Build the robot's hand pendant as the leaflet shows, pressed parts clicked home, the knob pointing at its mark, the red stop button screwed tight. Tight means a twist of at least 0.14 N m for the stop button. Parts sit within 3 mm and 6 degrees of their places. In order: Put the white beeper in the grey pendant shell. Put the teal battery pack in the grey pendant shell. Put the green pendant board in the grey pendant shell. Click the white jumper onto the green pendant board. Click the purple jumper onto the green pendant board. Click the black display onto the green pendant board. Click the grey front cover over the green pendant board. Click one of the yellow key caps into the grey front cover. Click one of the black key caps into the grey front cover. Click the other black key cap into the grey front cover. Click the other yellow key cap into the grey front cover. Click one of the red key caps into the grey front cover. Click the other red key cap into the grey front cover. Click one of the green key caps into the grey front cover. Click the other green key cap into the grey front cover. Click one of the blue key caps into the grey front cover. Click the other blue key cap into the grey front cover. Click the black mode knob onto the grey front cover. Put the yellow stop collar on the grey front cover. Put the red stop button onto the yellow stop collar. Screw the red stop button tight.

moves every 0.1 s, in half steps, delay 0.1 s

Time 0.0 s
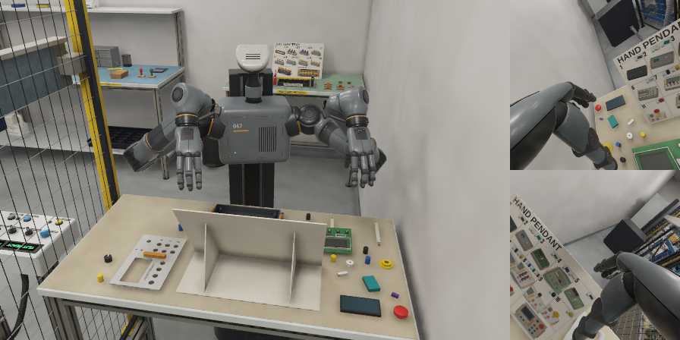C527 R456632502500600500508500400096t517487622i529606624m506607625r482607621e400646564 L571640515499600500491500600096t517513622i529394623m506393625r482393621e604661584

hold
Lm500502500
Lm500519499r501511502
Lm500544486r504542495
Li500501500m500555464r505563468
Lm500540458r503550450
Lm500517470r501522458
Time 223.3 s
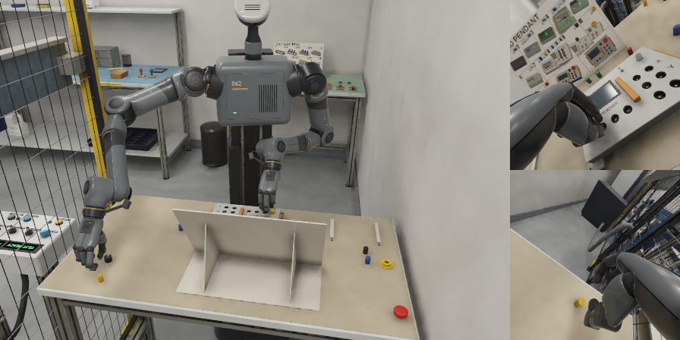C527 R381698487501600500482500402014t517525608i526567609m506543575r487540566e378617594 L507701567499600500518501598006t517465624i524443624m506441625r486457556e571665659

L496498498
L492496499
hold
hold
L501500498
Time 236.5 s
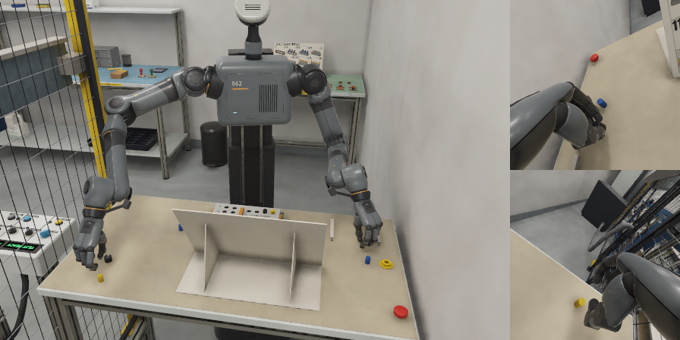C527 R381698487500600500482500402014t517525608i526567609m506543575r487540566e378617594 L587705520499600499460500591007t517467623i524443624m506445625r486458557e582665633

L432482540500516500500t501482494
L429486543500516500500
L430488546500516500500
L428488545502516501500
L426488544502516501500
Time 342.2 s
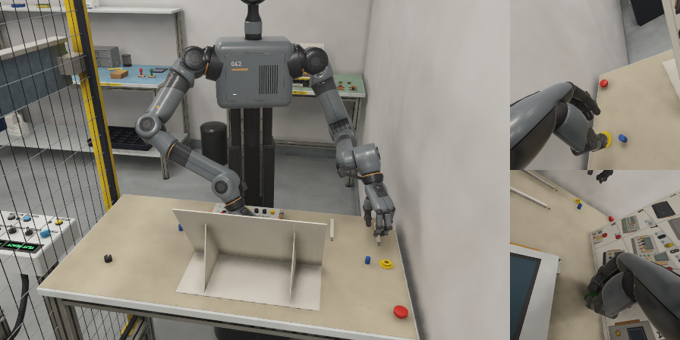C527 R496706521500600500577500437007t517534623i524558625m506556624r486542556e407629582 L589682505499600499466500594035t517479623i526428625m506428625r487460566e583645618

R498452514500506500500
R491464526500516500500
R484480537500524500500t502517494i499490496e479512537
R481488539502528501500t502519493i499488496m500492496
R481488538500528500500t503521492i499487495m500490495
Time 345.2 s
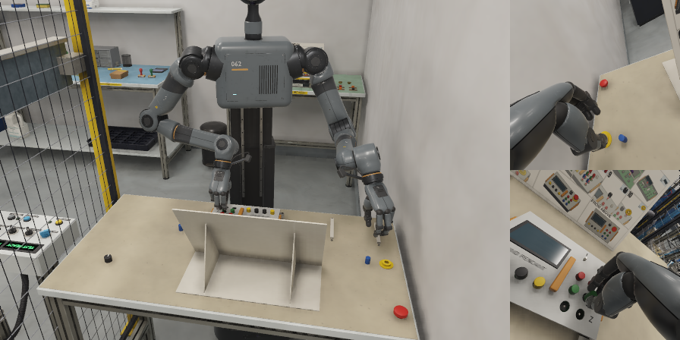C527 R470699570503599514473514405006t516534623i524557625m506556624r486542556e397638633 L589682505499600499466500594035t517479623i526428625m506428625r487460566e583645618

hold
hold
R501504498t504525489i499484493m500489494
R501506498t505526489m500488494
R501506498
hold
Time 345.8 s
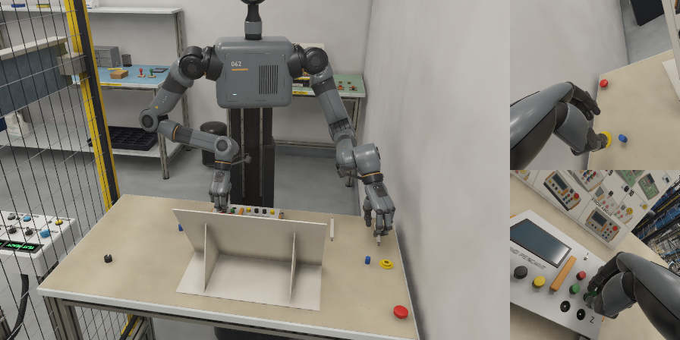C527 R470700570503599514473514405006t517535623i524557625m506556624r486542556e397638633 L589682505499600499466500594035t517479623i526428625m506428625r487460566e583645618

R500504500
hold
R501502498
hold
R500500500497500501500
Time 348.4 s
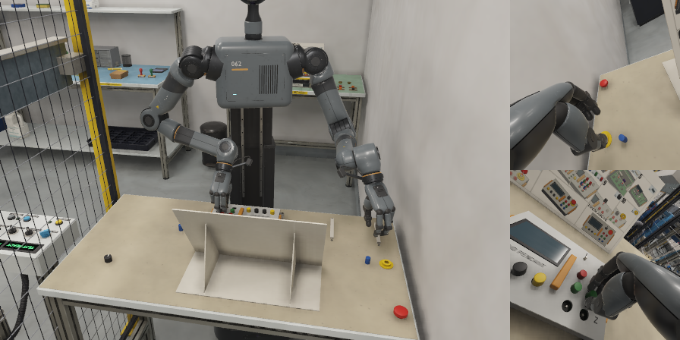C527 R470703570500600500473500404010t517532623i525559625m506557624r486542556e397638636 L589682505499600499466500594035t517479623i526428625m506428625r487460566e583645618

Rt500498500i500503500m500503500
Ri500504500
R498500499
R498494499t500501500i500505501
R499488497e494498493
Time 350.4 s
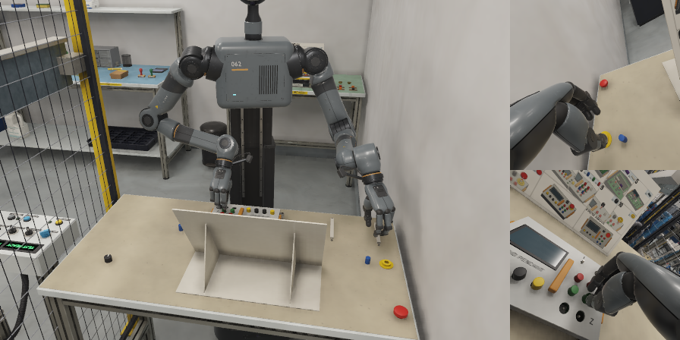C527 R470699570500600500473500404002t517537624i524557625m506554625r487540567e397637635 L589682505499600499466500594035t517479623i526428625m506428625r487460566e583645618

Rt500504500i500495500
R500502500t500504499i500498499m500497499
Rt502515494i499493497m500492496r500500498
R500502500t504527488i499487494m500487493r500500497
R500504500t505533482i499483492m500485490r500500497
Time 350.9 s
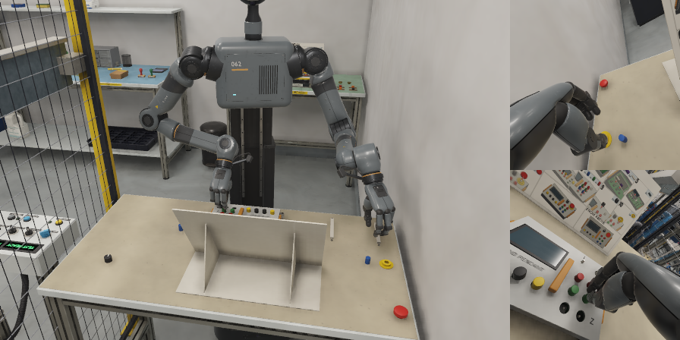C527 R470699570500600500473500404000t517543623i524553624m506549624r487540566e397637635 L589682505499600499466500594035t517479623i526428625m506428625r487460566e583645618

R502506501t505531483m500486491r500500497
R500506500r500500497
R498508499r500500497
R499510497r500500497
R498512499r500500497
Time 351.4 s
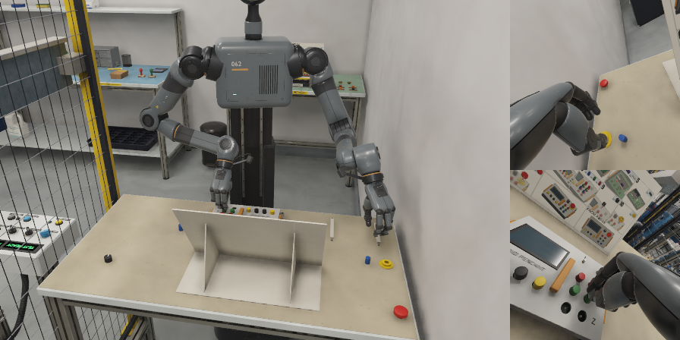C527 R470700570501600500473500404000t517546622i524553624m506548623r487540561e397638635 L590682505499600499466500594035t517479623i526428625m506428625r487460566e583645618

R496514500
R496516500r500501498
hold
Rr500501499
Rr500501499
Rr500501499
hold
R496508500
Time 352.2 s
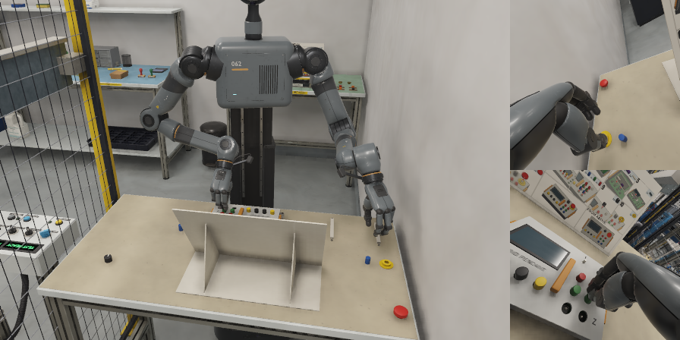C527 R470700570501600500473500404000t517546622i524553624m506547623r486542557e397638635 L590682505499600499466500594035t517479623i526428625m506428625r487460566e583645618

R496500500t505528484m500488492
R496494498t503519490i499489495m500494495r500500502
R498492499t501505498i500496498m500501499r500498506
Rt500488501i501507500m500512501r500499507
R499496502t500483502i501512501m500514502
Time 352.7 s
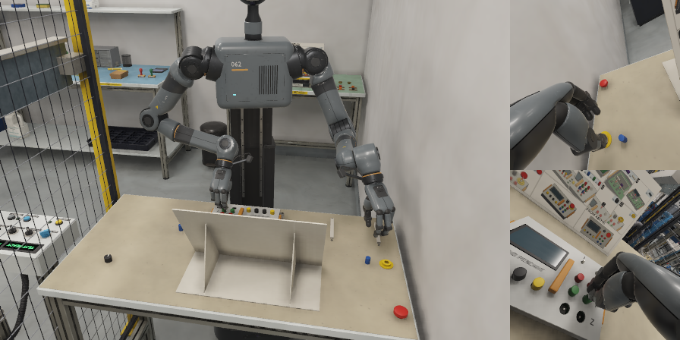C527 R470699570500600500473501404000t517545622i524554624m506549623r487542559e397638636 L589682505499600500466500594035t517479623i526428625m506428625r487460566e583645618

Ri501510501m500514502r500499505
hold
R500500500
hold
Rt500505500i500495500m500497500
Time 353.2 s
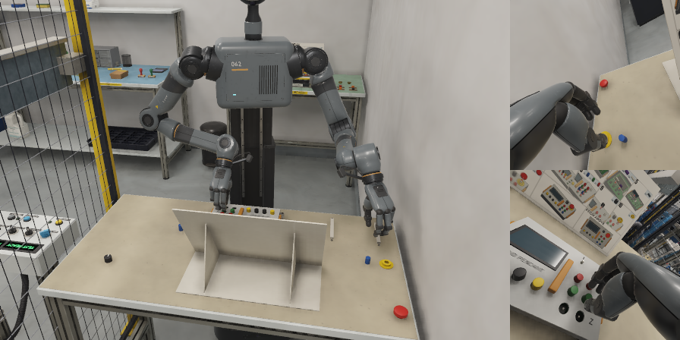C527 R470699570500600500473500404020t517529624i525565625m506565625r487540566e397637636 L589682505499600499466500594035t517479623i526428625m506428625r487460566e583645618

Rt500506500i499493500m500495500
Rt500506500i499493500m500495500
R500502500t500505500i499493499m500494500
Rt500505500i499493499m500494500
Rt500505500m500494500
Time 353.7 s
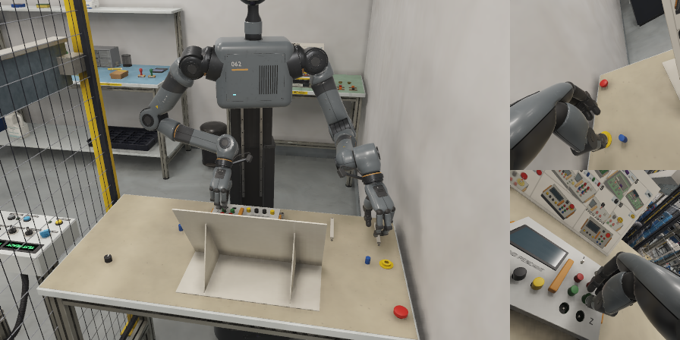C527 R470699570500600500473500404005t517536624i524556625m506559625r487540566e397637636 L589682505499600499466500594035t517479623i526428625m506428625r487460566e583645618

Rt500505500i500497500m500494500
Rt500505499i500498500m500497499
R500502500t502516494i499491497m500493496r500501498
R500506500t504527488i499485494m500488493r500500497
R500508500t505534482i498481491m500485491r500500497
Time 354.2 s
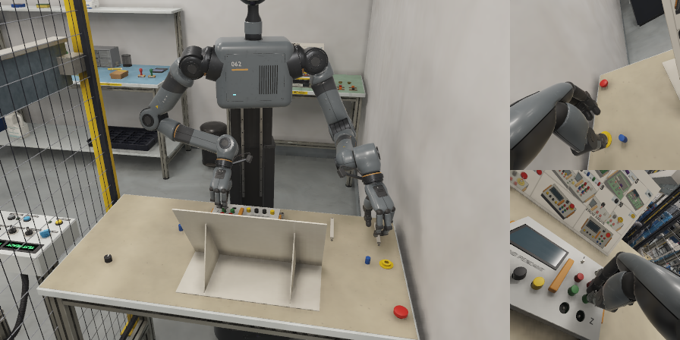C527 R470699570500600500473500404000t516543623i524552625m506551623r487540565e397637636 L589682505499600499466500594035t517479623i526428625m506428625r487460566e583645618

R500508500r500500497
R500510500t506529484i499482491m500488493r500500497
R497512501r500500497
R496514500t505524488i499484493m500490495r500500497
R496516500t504519491i499486495m500493496r500501498
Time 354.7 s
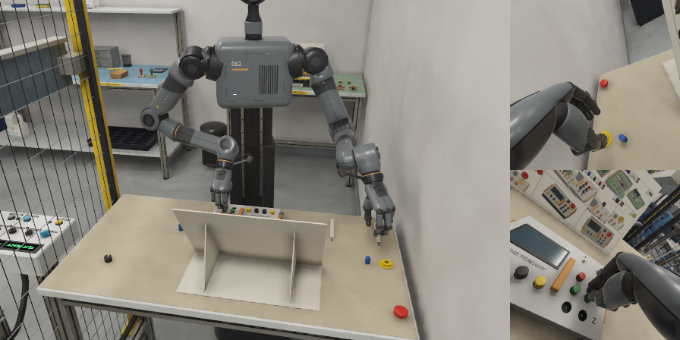C527 R470700570501600500473500404000t516545622i524552625m506549623r487540560e397638636 L590681505499600499466500594035t517479623i526428625m506428625r487460566e583645618

R495518502t503514494i499489496m500495497
Rt502511496i499492496m500496498r500501500
Rt503512495i499491496m500495498r500500501
Rt503516493i499489495m500493497r500500501
Rt503518492i499488495m500492496
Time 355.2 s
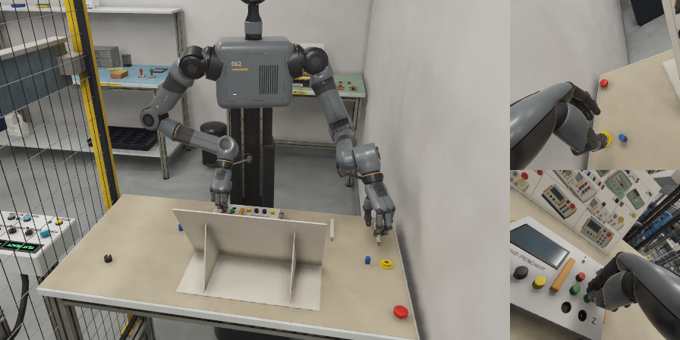C527 R470700570501600500473500404000t516545622i524552625m506550623r487541560e397638636 L590682505499600499466500594035t517479623i526428625m506428625r487460566e583645618

R497518501t504519491i499487494m500492495
R498512499
R498506499t503516493i499487495m500493496
R498498499t502509496i499492497m500498498r500500501e496498494
R500492500t501501499i500498499m500502500r500499504
R500492500t501489501i501507499m500510501r500500506
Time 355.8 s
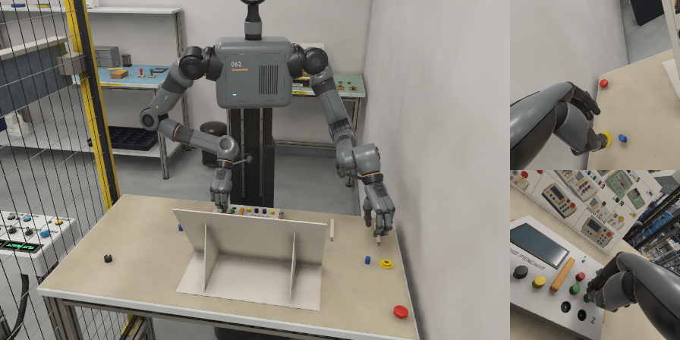C527 R470700570500600500473500404000t516544622i524552625m506550623r487541561e397638636 L589682505499600499466500594035t517479623i526428625m506428625r487460566e583645618

R500494500t501484501i501513500m500514502r500499505
Rm500512501
Rm500507501
R500500500
hold
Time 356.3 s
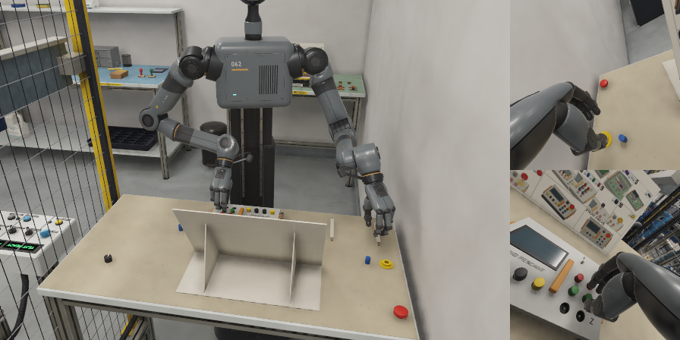C527 R470699570500600500473500404020t517528623i525565625m506565625r487540566e397637635 L589682505499600499466500594035t517479623i526428625m506428625r487460566e583645618

Rt500499500i500501500m500501500
R493494497
R484488493t500498500i500502500m500502500
R465490485
R446496479t500497500i500502500m500502500
R439500471
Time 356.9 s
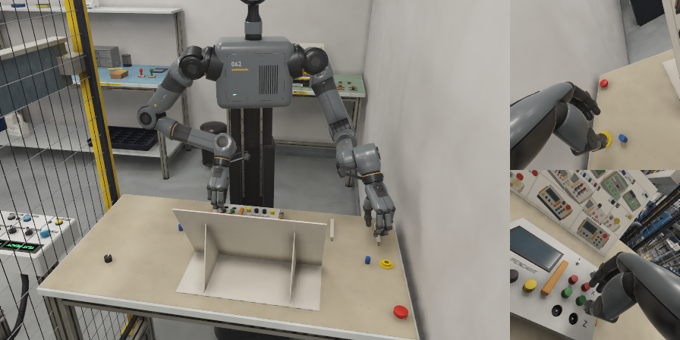C527 R466697568500600500473500404024t517526623i525567625m506567625r487540566e394635635 L590682505499600499466500594035t517479623i526428625m506428625r487460566e583645618

R436504467t500498500i500502500m500502500e461460489
R432504466i500502500m500502500
R429504467t500498501i500502500m500502500
R428506471i500502500m500502500
R431506474t500498500i500502500m500502500e468454493
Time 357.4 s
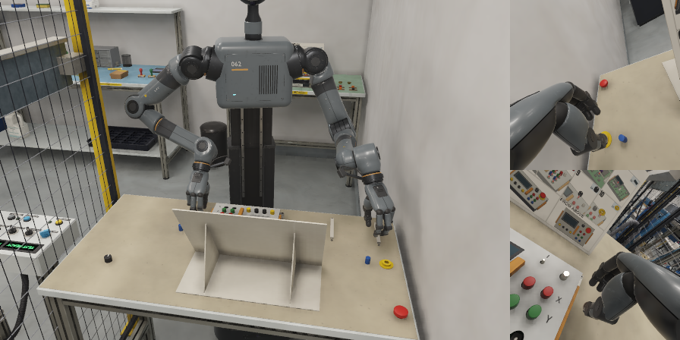C527 R448698560500600501473501404030t517524624i526570625m506570625r487540566e384624634 L589682505499600499466500594035t517479623i526428625m506428625r487460566e583645618

R436504476m500502500
R445502476m500501500
R462502483t500499500i500501500m500501500
R478502490
R489500495
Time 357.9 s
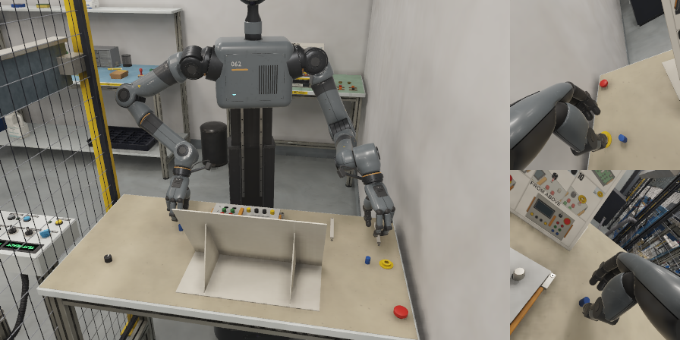C527 R433699553501600500473501404034t517522624i526572625m506572625r487540566e377614632 L589682505499600499466500594035t517479623i526428625m506428625r487460566e583645618

hold
hold
hold
R501506503
R501512503
R499520502
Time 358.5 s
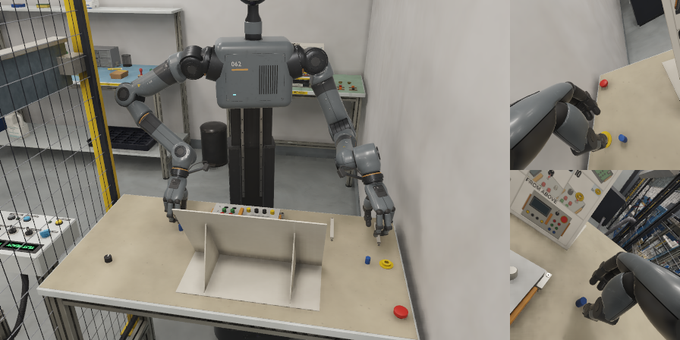C527 R432700553500600500473500404035t517521624i526573625m506573625r487540566e377614632 L589682505499600499466500594035t517479623i526428625m506428625r487460566e583645618

R498524499t500503500i500497500m500497500
R498526499t500506499i500496499m500497499
R498526499t500502500i500498500m500498500
R500522500m500499500
R500516500
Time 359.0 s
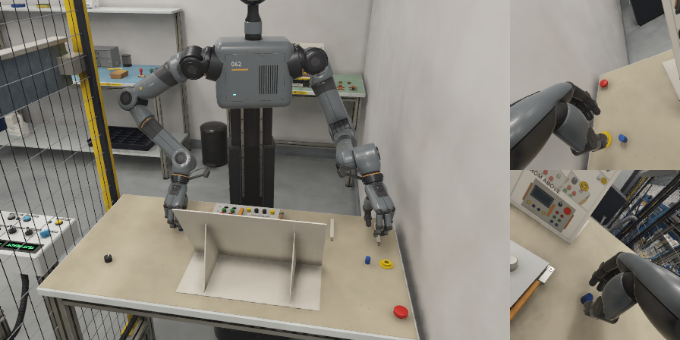C527 R431706553500600500473500404029t517525623i526570625m506570625r487540566e379618633 L589682505499600499466500594035t517479623i526428625m506428625r487460566e583645618

R500510500e502502495
R500506500
hold
hold
R500500500t500503500i500496500m500497500
Rt500505500i499494500m500495500
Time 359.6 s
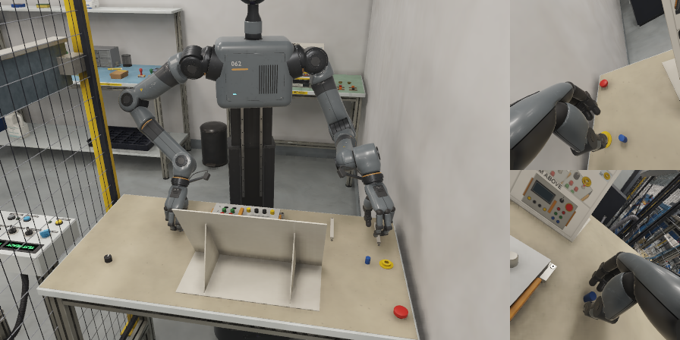C527 R431708553500600500473500404029t517524624i526570625m506570625r487540566e380619632 L589682505499600499466500594035t517479623i526428625m506428625r487460566e583645618

Rt500505500i499494500m500495500
Rt500504500i499493500m500495500
Rt500504500i499493500m500495500
Rt500504500i499493499m500495500
Rt500505500i499493499m500495500
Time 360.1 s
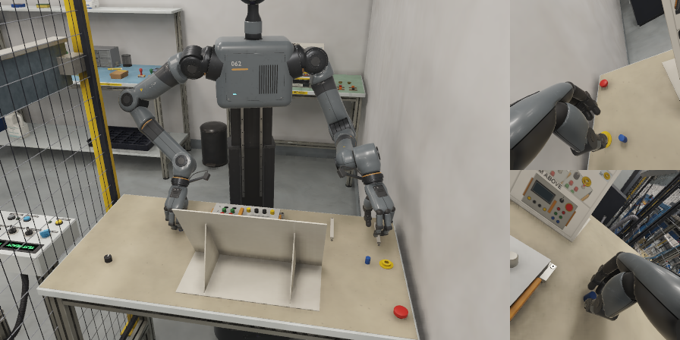C527 R431708553500600500473500404015t517530624i525560625m506562625r487540566e380619632 L589682505499600499466500594035t517479623i526428625m506428625r487460566e583645618

Rt500500499i500498500m500495500
Rm500495500
Rt500503499i500498499m500499499
Rt501512498i499494498m500497498r500500499
Rt502519495i499491497m500495497r500500497
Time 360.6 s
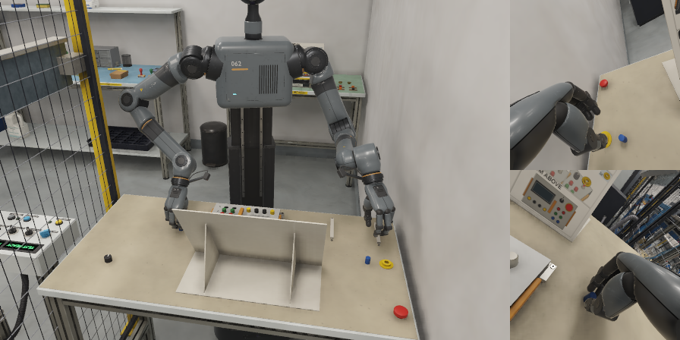C527 R431708553500600500473500404010t517530623i524557625m506557625r487540566e380619632 L589682505499600499466500594035t517479623i526428625m506428625r487460566e583645618

Rt502519495i499490497m500493497
Rt502517494i499489496m500492496r500500497
Rt502517494r500500497
Rt502518494r500500497
Rr500500497
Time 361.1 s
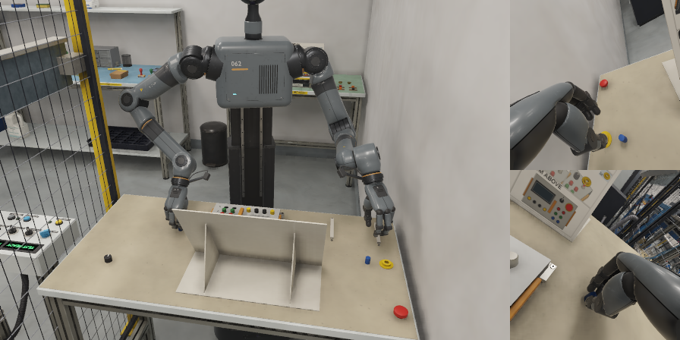C527 R431708553500600500473500404007t516534623i524556625m506557624r487540562e380619632 L589682505499600499466500594035t517479623i526428625m506428625r487460566e583645618

Ri499489496r500500497
Rt503519493m500491496
Rt503520493i499488495r500501498
R500496500
R500490500r500501499
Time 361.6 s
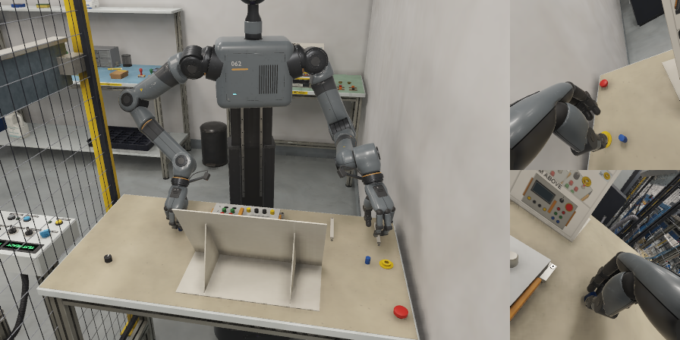C527 R431708553500600500473500404006t516534623i524556625m506557624r487540558e380619632 L589682505499600499466500594035t517479623i526428625m506428625r487460566e583645618

R502484501t503521492r500501499
R505478502i499487495m500490495r500502499
R513466506t503522492
R521458511
R534464522
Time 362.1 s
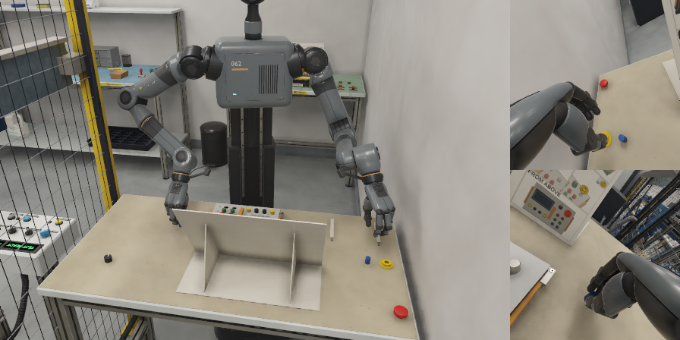C527 R433703553500600500473500404006t516534623i524556625m506557624r486543556e379617633 L589682505499600499466500594035t517479623i526428625m506428625r487460566e583645618

R548474530e507514505
R556480536
R558482536
R560488537503500499500
R563496536507500499500
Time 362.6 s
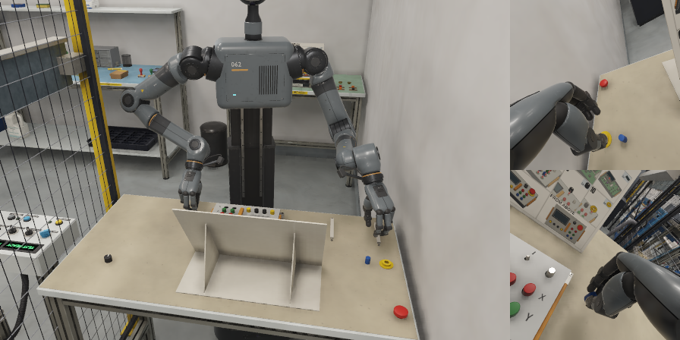C527 R445696561500600500473500404006t516534623i524556625m506557624r486543556e381620635 L589682505499600499466500594035t517479623i526428625m506428625r487460566e583645618

R562500534510500498500e529540498
R561502531510500498500
R562504534510500498500
R559504535512500499500
R552502531510500498500
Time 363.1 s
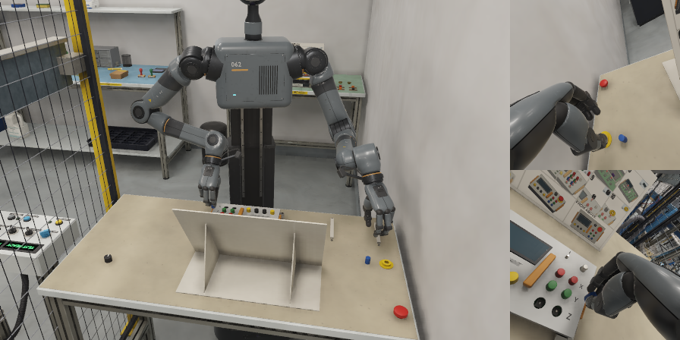C527 R462695571502600508473508404006t516534623i524556625m506557624r486543556e390631636 L589682505499600499466500594035t517479623i526428625m506428625r487460566e584645618

R542502525507498499500e526522496
R526506516505498498500
R511510505503500499500
R502512501
R501512498
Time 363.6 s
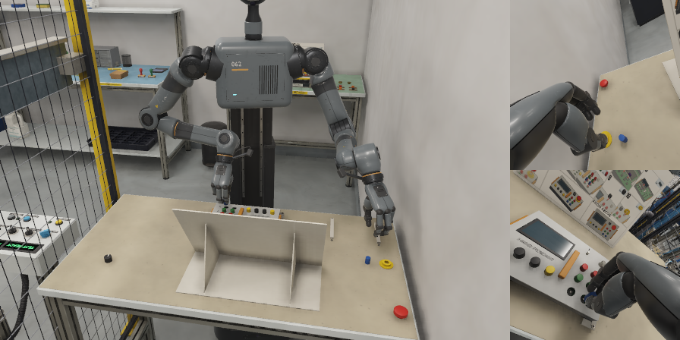C527 R471697577503599514474514405006t516534623i524556625m506557624r486543556e396637636 L590682505499600499466500594035t517479623i526428625m506428625r487460566e583645618

R500510500
R500508500
hold
hold
hold
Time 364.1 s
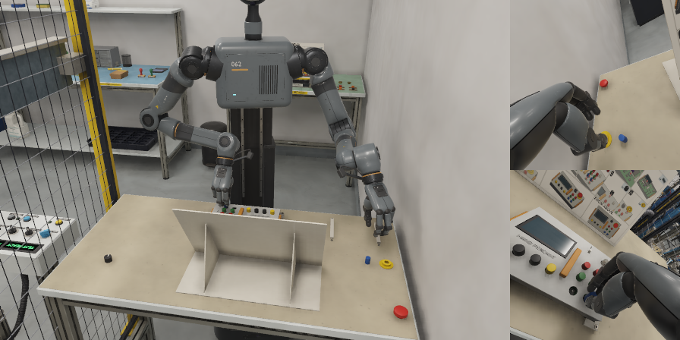C527 R472699577503599514473514405006t516534623i524556625m506557624r486543556e397637636 L589682505499600499466500594035t517479623i526428625m506428625r487460566e583645618

R500502500
hold
R500504500
hold
R501502498
R501502498
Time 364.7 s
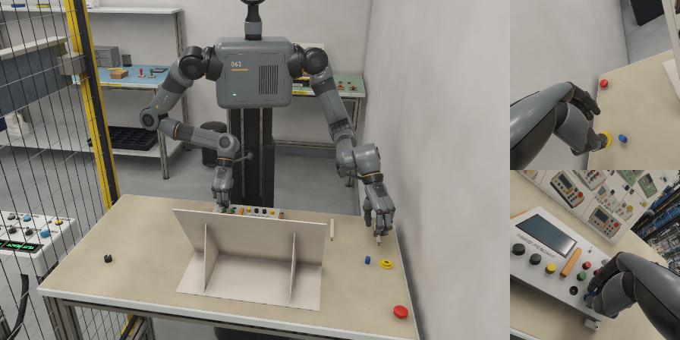C527 R472700577503599514474514405006t516534623i524556625m506557624r486543556e397638636 L589682505499600499466500594035t517479623i526428625m506428625r487460566e583645618

R499502497
hold
hold
R500500500496500500500
R501502503493500501500
